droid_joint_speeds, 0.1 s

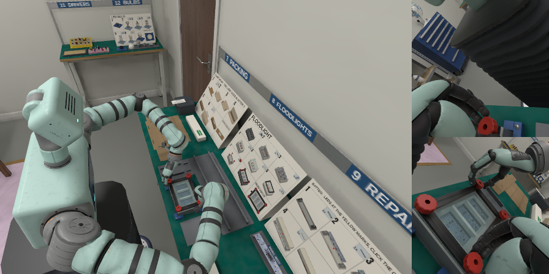R joints 68 49 -63 95 119 -70 -27, 477 -76 57, 0 -1 -100, -11 99 -1, 31, tips 12 18 104, 18 61 105, 4 61 105. L joints 79 52 -80 105 137 -73 -55, 380 78 57, 0 0 -100, 67 74 0, 26, tips 14 -19 105, 18 -57 105, 4 -58 105. Torso joints 225. Base. Camera 268 -573 920, 30 68 -67, 93 -38 4

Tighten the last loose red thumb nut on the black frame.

[0.34, -0.60, -0.08, -1.07, 1.24, -1.74, -1.46, 0.66, -0.001, 0.031, 0.000, 0.000, -0.031, 0.000, 0.000, -0.019, 0.001, -0.03, 0.44, -0.21, 0.70, -1.47, 1.44, 1.77, 0.62, 0.000, 0.000, 0.000, 0.000, 0.000, 0.000, 0.000, 0.000, 0.000, 0.000, 0.000, 0.000, 0.00]
